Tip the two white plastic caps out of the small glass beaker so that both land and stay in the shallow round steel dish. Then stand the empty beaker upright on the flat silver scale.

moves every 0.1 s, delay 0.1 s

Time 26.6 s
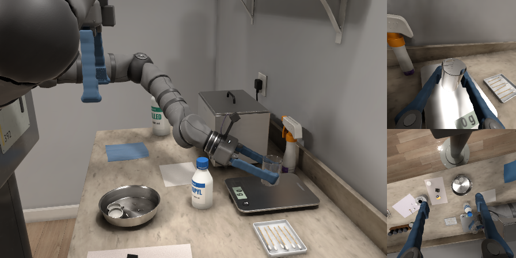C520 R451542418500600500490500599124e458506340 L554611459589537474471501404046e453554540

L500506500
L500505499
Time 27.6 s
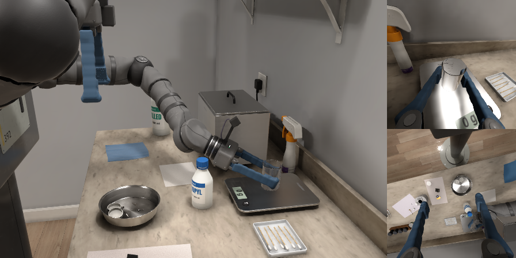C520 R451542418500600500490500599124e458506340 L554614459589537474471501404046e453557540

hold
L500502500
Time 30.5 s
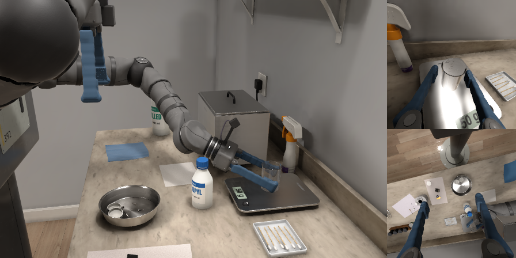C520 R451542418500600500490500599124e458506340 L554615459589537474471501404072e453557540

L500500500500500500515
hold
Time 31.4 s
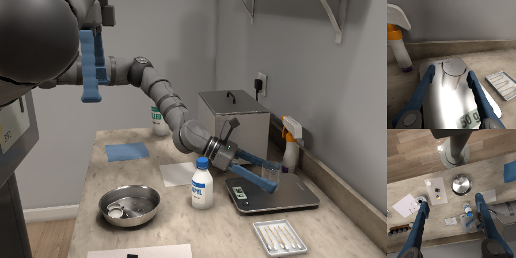C520 R451542418500600500490500599124e458506340 L553614459589537474471501404087e453557540

L489488505500500500503
L485485505
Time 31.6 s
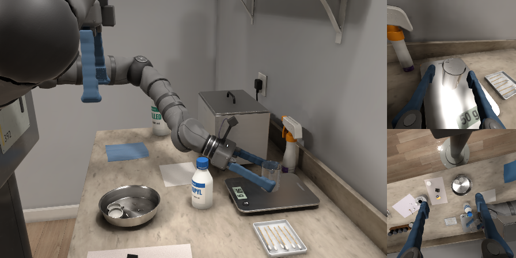C520 R451542418500600500490500599124e458506340 L552613460589537474472501404087e453556541

L482481505
L480479506
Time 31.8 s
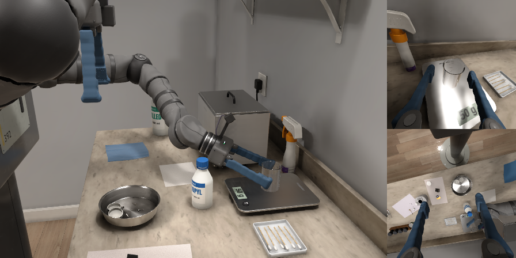C520 R451542418500600500490500599124e458506340 L549610461589537474471501404090e451554545

L479477505
L479475505500500500507
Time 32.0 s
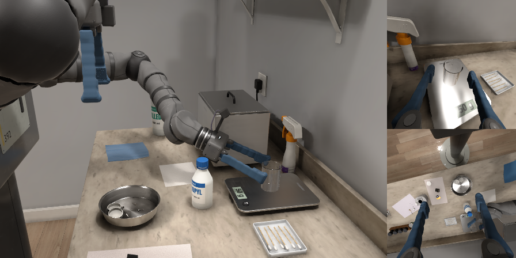C520 R451542418500600500490500599124e458506340 L546606462589537474471501404090e449551548

L479474506
L480472506500500500515
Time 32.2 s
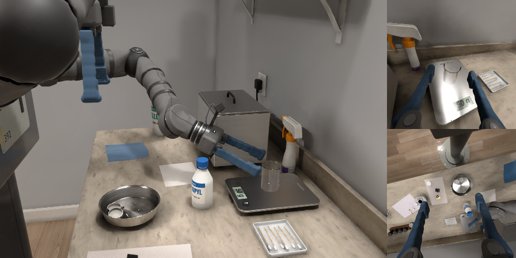C520 R451542418500600500490500599124e458506340 L543603463589537474471501404090e449550549

L481471506
L482469505500500500523
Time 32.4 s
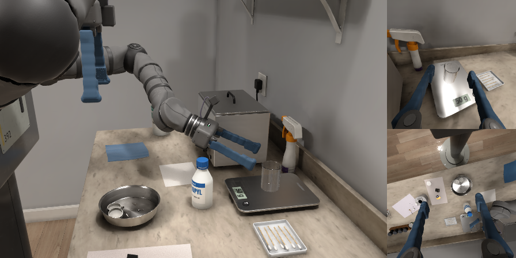C520 R451542418500600500490500599124e458506340 L539598464589537474472500404090e447547552

L482467506
L483466506500500500506e489474512
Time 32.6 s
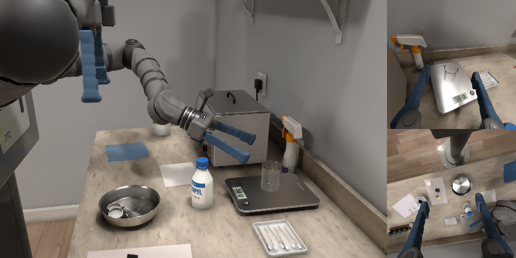C520 R451542418500600500490500599124e458506340 L535592465589537474471500404113e444542555

L484468505
L486472503500500500504
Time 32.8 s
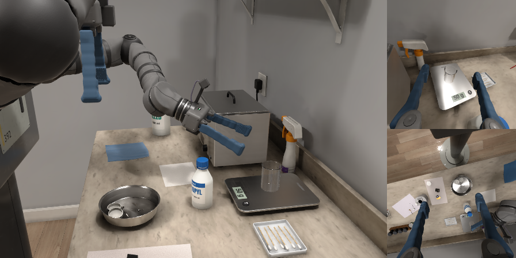C520 R451542418500600500490500599124e458506340 L532586466589536474471500404119e442537557

L489477503
L491482503
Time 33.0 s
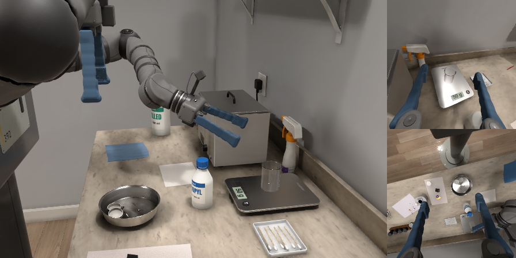C520 R451542418500600500490500599124e458506340 L530581467589536474472500404123e441534558

L494488502
L497492501
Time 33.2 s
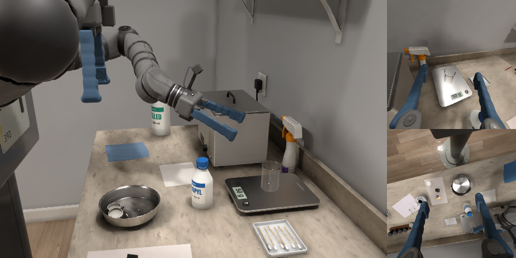C520 R451542418500600500490500599124e458506340 L528578467589536474471500404123e440533559

hold
hold
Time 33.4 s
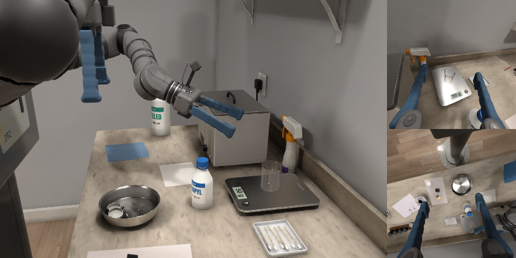C520 R451542418500600500490500599124e458506340 L528577467589536474471500404123e439532559

hold
hold
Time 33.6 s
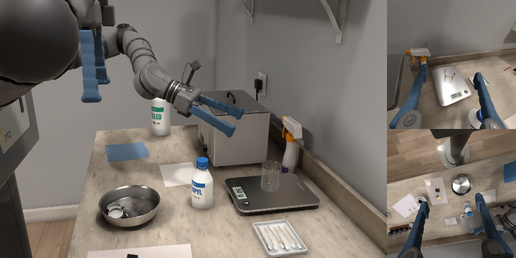C520 R451542418500600500490500599124e458506340 L528577467589536474472500404123e439532559

hold
hold
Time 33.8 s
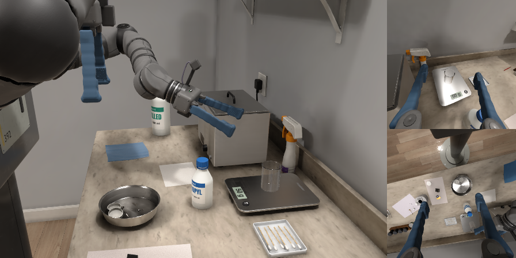C520 R451542418500600500490500599124e458506340 L528577467589536474472500404123e439532559

hold
hold
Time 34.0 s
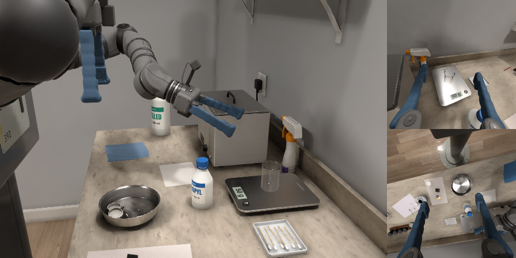C520 R451542418500600500490500599124e458506340 L528577467589536474472500404123e439532559

hold
hold
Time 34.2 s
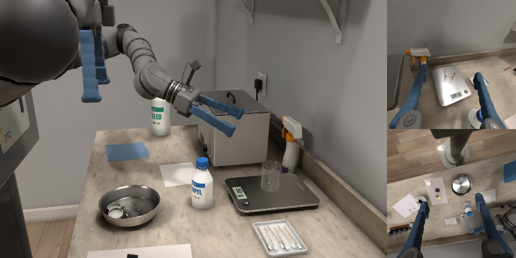C520 R451542418500600500490500599124e458506340 L528577467589536474472500404123e439532559

done
